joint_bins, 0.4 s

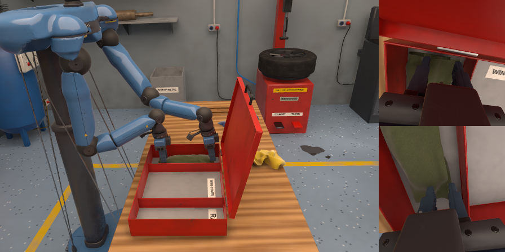R joints -24 -10 119 -1 -105 23, 359 -98 58, 7 0 -100, 0 -100 0, 24. L joints -32 37 54 -5 -83 32, 596 -88 59, 17 0 -99, -1 -100 0, 40. Torso joints 762. Base. Camera 547 -1281 834, -4 89 -45, 100 3 -4

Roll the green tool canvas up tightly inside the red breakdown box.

127 128 128 128 128 129 66 124 140 96 130 145 134 50 128 128 128 128
